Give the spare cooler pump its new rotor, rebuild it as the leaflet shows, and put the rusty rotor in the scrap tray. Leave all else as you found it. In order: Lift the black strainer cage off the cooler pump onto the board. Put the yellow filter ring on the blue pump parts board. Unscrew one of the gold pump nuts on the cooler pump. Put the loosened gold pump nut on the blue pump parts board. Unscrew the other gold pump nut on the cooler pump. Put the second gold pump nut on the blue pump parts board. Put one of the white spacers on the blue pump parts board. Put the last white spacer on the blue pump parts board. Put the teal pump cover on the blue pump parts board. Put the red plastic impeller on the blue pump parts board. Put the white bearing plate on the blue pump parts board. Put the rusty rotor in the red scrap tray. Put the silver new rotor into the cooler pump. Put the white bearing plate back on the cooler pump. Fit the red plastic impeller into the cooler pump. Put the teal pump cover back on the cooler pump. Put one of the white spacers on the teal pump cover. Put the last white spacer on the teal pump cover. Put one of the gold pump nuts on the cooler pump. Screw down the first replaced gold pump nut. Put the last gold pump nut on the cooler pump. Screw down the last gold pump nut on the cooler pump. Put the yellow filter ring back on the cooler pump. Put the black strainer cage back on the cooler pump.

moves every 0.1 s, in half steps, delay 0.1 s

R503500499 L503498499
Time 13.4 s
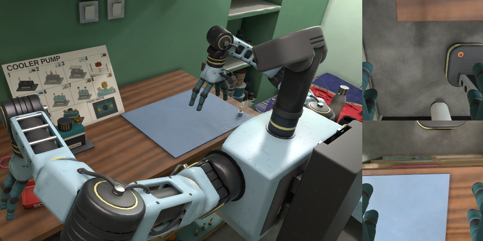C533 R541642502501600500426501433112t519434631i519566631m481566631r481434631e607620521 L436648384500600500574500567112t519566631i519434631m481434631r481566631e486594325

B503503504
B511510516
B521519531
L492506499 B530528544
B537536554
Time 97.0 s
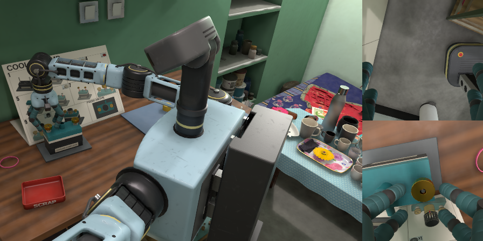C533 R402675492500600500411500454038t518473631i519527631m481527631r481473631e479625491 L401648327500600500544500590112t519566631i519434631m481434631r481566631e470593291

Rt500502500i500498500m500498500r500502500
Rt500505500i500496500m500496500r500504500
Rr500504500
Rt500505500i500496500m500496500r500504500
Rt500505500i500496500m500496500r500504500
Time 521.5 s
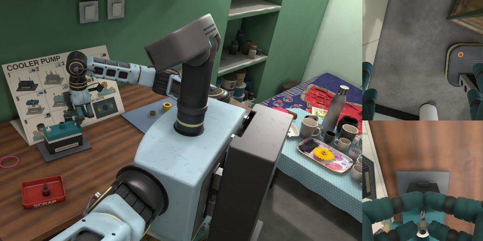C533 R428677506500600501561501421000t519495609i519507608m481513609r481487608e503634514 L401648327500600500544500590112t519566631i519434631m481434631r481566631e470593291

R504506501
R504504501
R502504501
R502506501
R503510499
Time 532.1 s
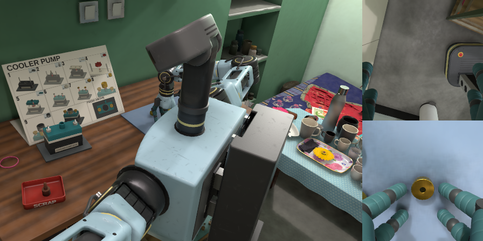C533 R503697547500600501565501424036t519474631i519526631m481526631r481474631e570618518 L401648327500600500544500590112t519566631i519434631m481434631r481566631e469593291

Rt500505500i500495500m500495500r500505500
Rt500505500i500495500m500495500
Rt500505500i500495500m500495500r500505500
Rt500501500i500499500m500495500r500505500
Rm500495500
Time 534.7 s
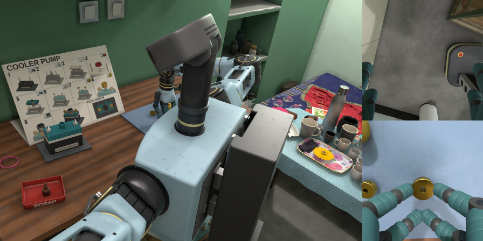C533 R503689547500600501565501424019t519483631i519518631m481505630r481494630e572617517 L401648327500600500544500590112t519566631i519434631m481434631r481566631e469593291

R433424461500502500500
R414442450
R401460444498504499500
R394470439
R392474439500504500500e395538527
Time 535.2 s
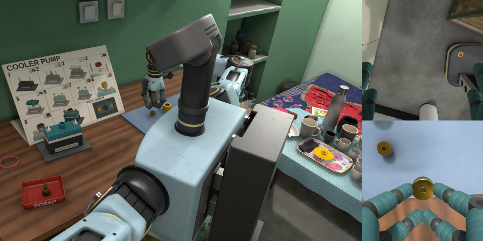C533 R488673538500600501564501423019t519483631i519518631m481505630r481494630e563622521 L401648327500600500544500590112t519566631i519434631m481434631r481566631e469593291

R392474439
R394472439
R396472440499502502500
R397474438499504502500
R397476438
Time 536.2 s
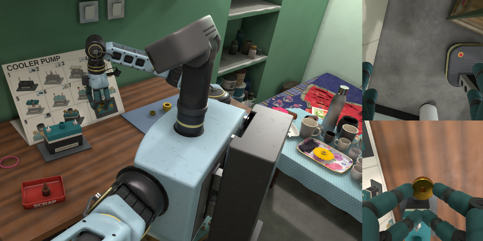C533 R440663511501600501560500420019t519483631i519518631m481505630r481494630e513628520 L401648327500600500544500590112t519566631i519434631m481434631r481566631e470593291

R399500430
R402502429
R400502429
R401504431
R406506435
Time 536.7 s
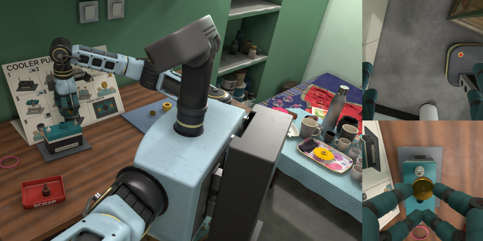C533 R417663496501600501560500420019t519483631i519518631m481505630r481494630e490625505 L401648327500600500544500590112t519566631i519434631m481434631r481566631e470593291

R418512443
R446522462
R472534482
R491526497
R499514502
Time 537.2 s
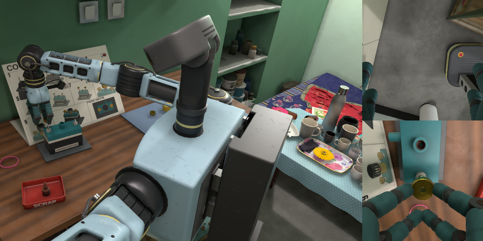C533 R401667485501600501560500420019t519483631i519518631m481505630r481494630e476622485 L401648327500600500544500590112t519566631i519434631m481434631r481566631e470593291

hold
hold
hold
R504500501
hold
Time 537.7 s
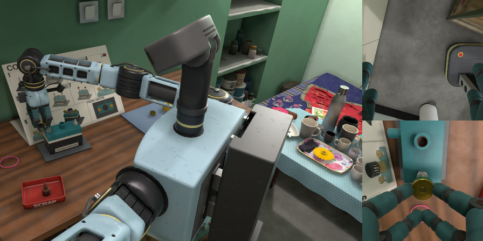C533 R400669485500600501560501420019t519483631i519518631m481505630r481494630e476623485 L401648327500600500544500590112t519566631i519434631m481434631r481566631e470593291

R507500505
hold
R506500502
hold
hold
hold
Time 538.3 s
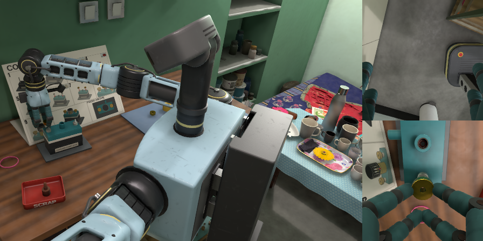C533 R400669485500600501560501420019t519483631i519518631m481505630r481494630e476623485 L401648327500600500544500590112t519566631i519434631m481434631r481566631e470593291

hold
R506502500
R506504500
R506504500
R504504499
R504504499
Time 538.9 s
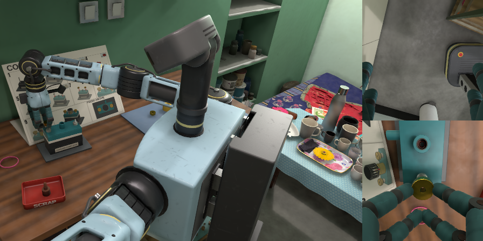C533 R401670485500600501560501420019t519483631i519518631m481505630r481494630e477624486 L401648327500600500544500590112t519566631i519434631m481434631r481566631e470593291

R504504501
R504504501
R504504501
R504504501
R504504501
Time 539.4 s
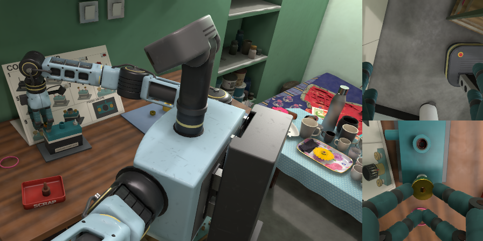C533 R401671485500600501560501420019t519483631i519518631m481505630r481494630e477624486 L401648327500600500544500590112t519566631i519434631m481434631r481566631e470593291

R504504499
R504504499
R504504501
R504506501
hold
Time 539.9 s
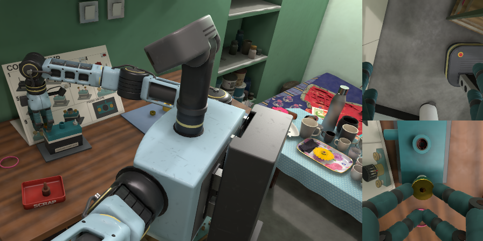C533 R401673485500600501560501420019t519483631i519518631m481505630r481494630e477625486 L401648327500600500544500590112t519566631i519434631m481434631r481566631e470593291

R504504499
R504504501
R504506501
R504498499
hold
hold
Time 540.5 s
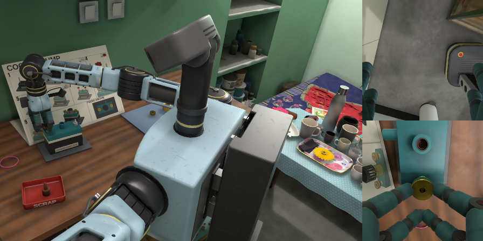C533 R401674485500600501560501420018t519483631i519517631m481505630r481494630e477625486 L401648327500600500544500590112t519566631i519434631m481434631r481566631e470593291

hold
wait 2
R502498501
R502500501
R502500501500508500500
R501500503500516500500
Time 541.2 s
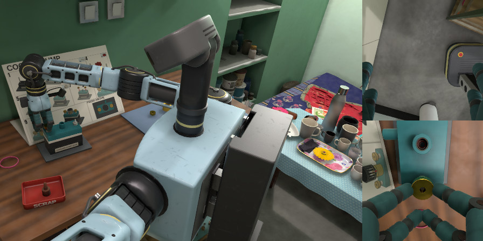C533 R400674485500600501560501420019t519483631i519518631m481505630r481494630e477625486 L401648327500600500544500590112t519566631i519434631m481434631r481566631e470593291

R501498504500530500500
R500498506500538500500
R502498507500544500500
R502498507501546503500
R501498509501548503500
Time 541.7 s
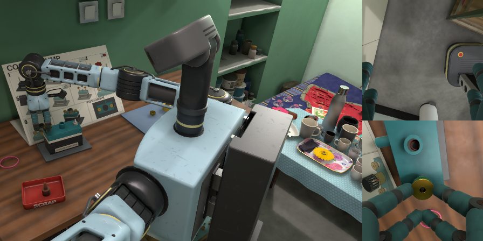C533 R400674486500600501541501409019t519483631i519518631m481505630r481494630e476625485 L401648327500600500544500590112t519566631i519434631m481434631r481566631e470593291

R501498509500548500500
R504498508500546500500
R504500508500546500500
R504500508499546502500
R504500508500546500500
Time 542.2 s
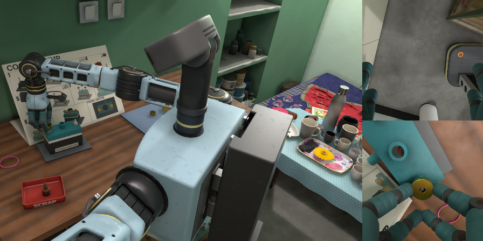C533 R400674488500600501506501400019t518483631i519518631m481505630r481494630e476624484 L401648327500600500544500590112t519566631i519434631m481434631r481566631e470593291

R504500508500546500500
R506500508500546500500
R506500508499548502500
R506500508501548503500
R506500506502546501500
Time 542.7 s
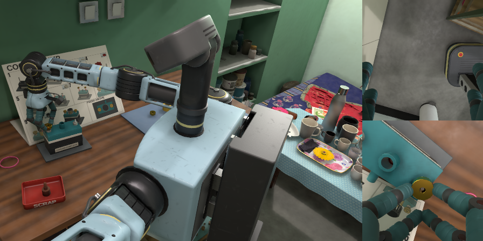C533 R400674489501600501470501405019t518483631i519518631m481505630r481494630e476624484 L401648327500600500544500590112t519566631i519434631m481434631r481566631e470593291

R508500507500546500500
R508500507500546500500
R508500507500546500500
R508500507500546500500
R509500505499546502500
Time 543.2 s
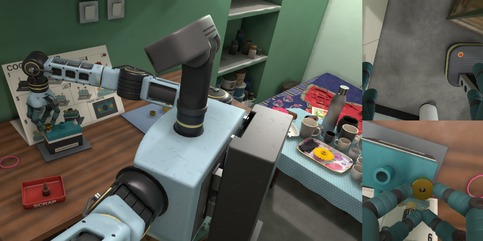C533 R401674491501600501438502421019t518483631i519518631m481505630r481494630e477625486 L401648327500600500544500590112t519566631i519434631m481434631r481566631e470593291

R509500505499546502500
R509500505500546500500
R509498505500538500500
R508498503500530500500
R506500502500518500500
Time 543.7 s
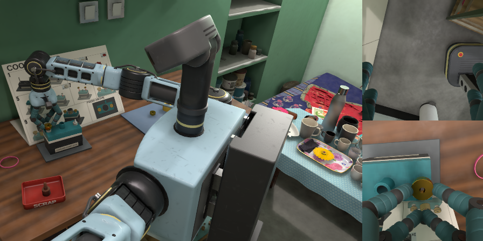C533 R402674492501600501415501447019t518483631i519517631m481505630r481494630e478626488 L401648327500600500544500590112t519566631i519434631m481434631r481566631e470593291

hold
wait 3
Rt500505499i500491497m500493497r500507497
Rt499500500i500501500m500501500r500501500
Rt500498500i500502500m500502500r500498500
Rt500496500i500504500m500504500r500496500
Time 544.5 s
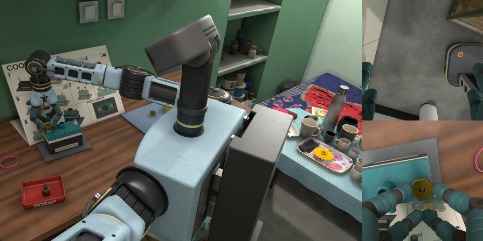C533 R402674492501600501411502454020t518482631i519518631m481506631r481493630e478626489 L401648327500600500544500590112t519566631i519434631m481434631r481566631e470593291

R504500501t501490500i500510500m500515500r500484500
Rt500488500i500510500m500518500r500483500
Rt500495500i500505500
Rt500501500i500501500m500509500r500492500
Ri500498500
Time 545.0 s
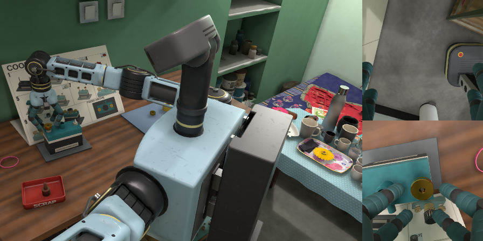C533 R402674492501600501411502454041t518471631i519528631m481522631r481478631e478626489 L401648327500600500544500590112t519566631i519434631m481434631r481566631e470593291

R504498499
R503498499499490502500
R501498498499470502500
R498500495500442500500
R493500491500414500500
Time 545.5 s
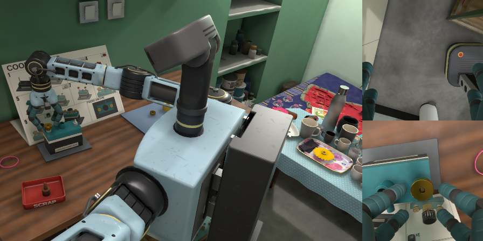C533 R402674491501600501415501448036t518474631i519526631m481525631r481474631e478626489 L401648327500600500544500590112t519566631i519434631m481434631r481566631e470593291

R492498487500396500500
R493498485500388500500
R498498482500384500500
R500500481500384500500
R504500482500384500500
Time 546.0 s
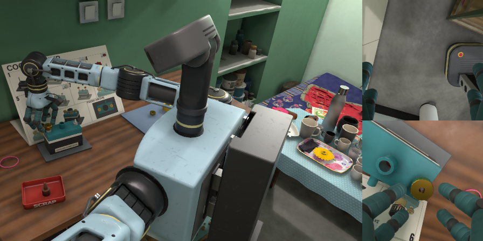C533 R400674489500600501475501403036t518474631i519526631m481526631r481474631e476624485 L401648327500600500544500590112t519566631i519434631m481434631r481566631e470593291

R507500481500384500500
R510498482500384500500
R514498484500384500500
R517500487501384498500
R519500490501384498500
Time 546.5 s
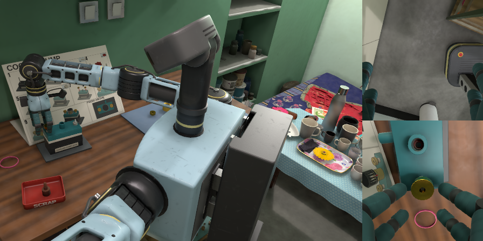C533 R401674485500600501560501420036t518474631i519526631m481526631r481474631e477625487 L401648327500600500544500590112t519566631i519434631m481434631r481566631e470593291

R522500493500384500500
R523498495498384499500
R523498500498384499500
R523498502499384497500
R522500504501384498500
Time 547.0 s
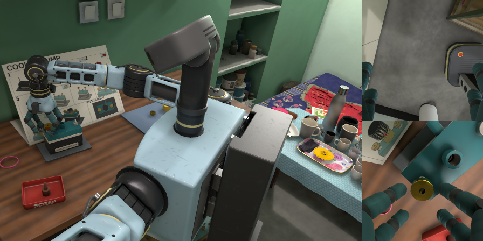C533 R404674483499600501600501498036t518474631i519526631m481526631r481474631e480626493 L401648327500600500544500590112t519566631i519434631m481434631r481566631e470593291

R521500507500384500500e510508519
R518500510498394499500
R513498511498414499500
R510498508500442500500
R507498505500470500500
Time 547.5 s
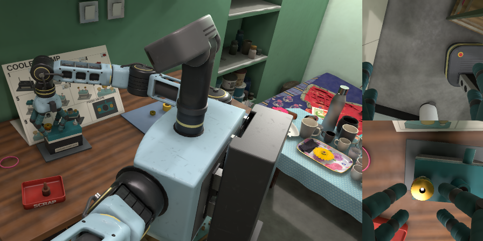C533 R407674484500600500569500573036t518474631i519526631m481526631r481474631e483626497 L401648327500600500544500590112t519566631i519434631m481434631r481566631e470593291

R504500501500488500500
hold
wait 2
R504498501
Rt500505500i500495500m500495500r500504500
hold
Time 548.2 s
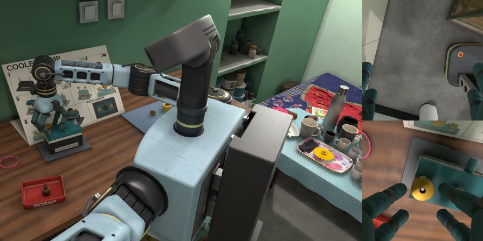C533 R408674485500600500558500581036t518474631i519526631m481526631r481474631e484626497 L401648327500600500544500590112t519566631i519434631m481434631r481566631e470593291

Rt500505500i500495500m500495500r500504500
Rt500505500i500495500m500495500r500504500
Rt500505500i500495500m500495500r500504500
Rt500501500i500495500m500495500r500504500
R502500501500502500500i500500499m500495500r500504501
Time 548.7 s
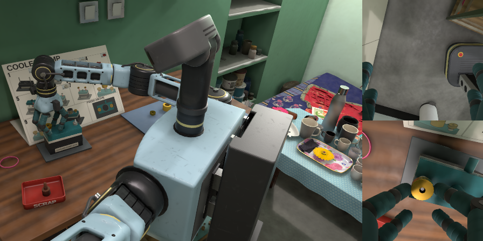C533 R408674485500600500558500581023t518481632i519520631m481519631r481480631e484626497 L401648327500600500544500590112t519566631i519434631m481434631r481566631e470593291

R503500499500510500500i500500499m500495500r500504500
R501500496500522500500m500495500r500504500
R499500496500538500500m500495500r500505500
R498498495500550500500m500495500r500505500
R495498496500558500500i500501500m500495500r500505500
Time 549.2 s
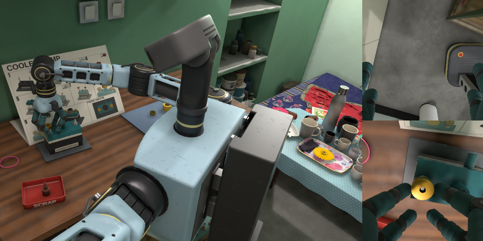C533 R408674484500600500567500574024t518480631i519520631m481512631r481485631e483626497 L401648327500600500544500590112t519566631i519434631m481434631r481566631e470593291

R495498496499560502500m500495500r500505500
R493498495499562502500m500495500r500505500
R493500495499562502500r500505500
R492500497500562500500r500505500
R494498498502560501500t500505498i500494498m500494497r500506497
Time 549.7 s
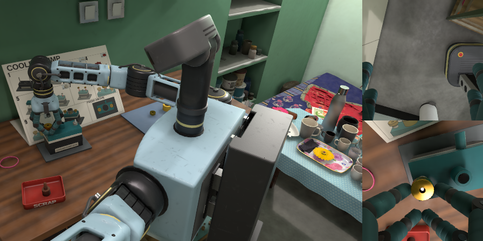C533 R406674483500600500593500536025t518480631i519521631m481506631r481492631e482626494 L401648327500600500544500590112t519566631i519434631m481434631r481566631e470593291

R494498500502560501500t500509497i500488497m500488494r500511494
R494498500502560501500t500512495i500483494m500483490r500515491
R492498504499560502500t500512496i500485495m500484491
R494498504499560502500
R494498504499562502500m500485492
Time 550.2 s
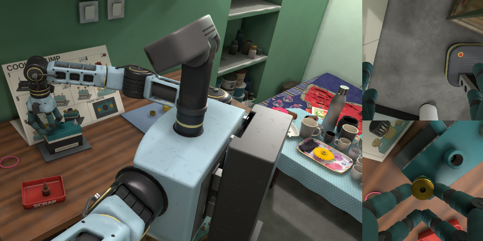C533 R403674483500600501599500489020t518482630i519518630m481504630r481494630e480626491 L401648327500600500544500590112t519566631i519434631m481434631r481566631e470593291

R496498505500562500500
R495498507502562501500
R495498507502560501500
R497498508502560501500
R497498508500560500500
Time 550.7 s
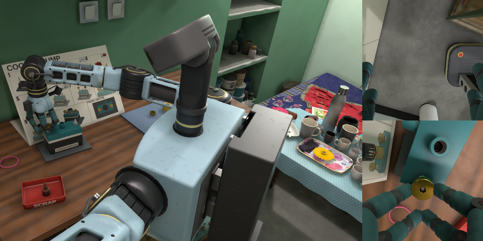C533 R401674484500600501583501445020t518482631i519518630m481504630r481494630e478626488 L401648327500600500544500590112t519566631i519434631m481434631r481566631e470593291

R499498510500562500500
R499498510499562502500
R501498509501560503500
R501498509502560501500
R501498509500560500500
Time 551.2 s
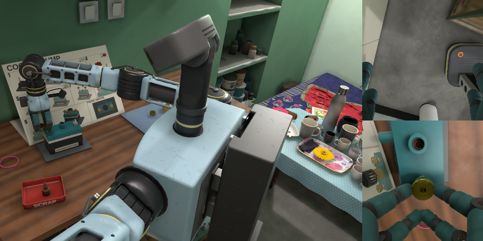C533 R400674486500600501549501413020t518482631i519518630m481504630r481494630e477625486 L401648327500600500544500590112t519566631i519434631m481434631r481566631e470593291

R503498510500562500500
R505498510500562500500
R505498510500562500500
R505498510499560502500
R506498508501560503500
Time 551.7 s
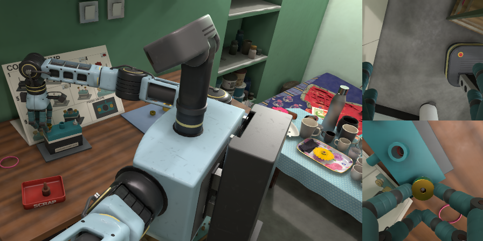C533 R400674488501600501503501400020t518482631i519518630m481504630r481494630e476624484 L401648327500600500544500590112t519566631i519434631m481434631r481566631e470593291

R507498509502560501500
R509498510500560500500
R509498510500560500500
R509498510500562500500
R512498508500562500500
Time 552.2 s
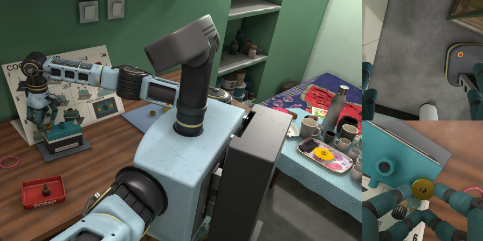C533 R400674490501600501458501409020t518482631i519518630m481504630r481494630e476624485 L401648327500600500544500590112t519566631i519434631m481434631r481566631e470593291

R512498508500562500500
R513498507499560502500
R513498507499558502500t501508497i499488495m500487493r500512494
R511498504500550500500t501505499i499493498m500492497r500507497
R509498503500538500500i499494498m500493497
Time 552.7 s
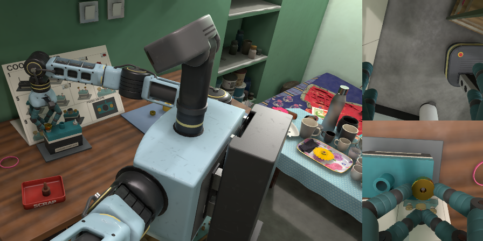C533 R402674492500600501421501439020t518483630i519518630m481504630r481493630e478625489 L401648327500600500544500590112t519566631i519434631m481434631r481566631e470593291

R508496501500524500500t500504499i499494498m500494497r500506497
R506492500i499494499m500493497
Ri499494499
Ri499494498
Ri499493497r500507497
